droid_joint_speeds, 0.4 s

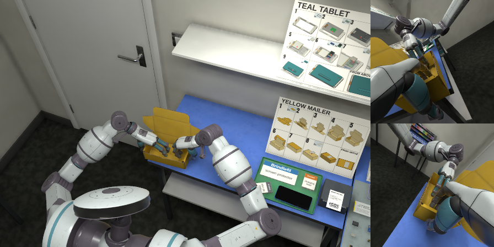R joints 93 37 -49 106 89 -79 -30, 694 -36 840, 0 6 -100, 5 100 6, 38, tips 22 32 152, 30 88 154, 6 91 154. L joints 74 40 -28 105 94 -81 -44, 691 130 808, 2 -25 -97, -6 97 -25, 100, tips 21 2 153, 30 -118 155, 6 -118 155. Torso joints 279. Base. Camera -277 -493 2487, 56 25 -79, 34 -94 -6

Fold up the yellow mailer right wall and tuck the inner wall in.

[0.01, 0.00, -0.02, 0.00, -0.02, -0.02, 0.01, 0.73, 0.001, 0.005, 0.000, 0.000, -0.005, 0.000, 0.000, -0.006, 0.000, 0.00, 0.00, 0.00, 0.00, 0.00, 0.00, 0.00, 0.17, 0.000, 0.000, 0.000, 0.000, 0.000, 0.000, 0.000, 0.000, 0.000, 0.000, 0.000, 0.000, 0.000]
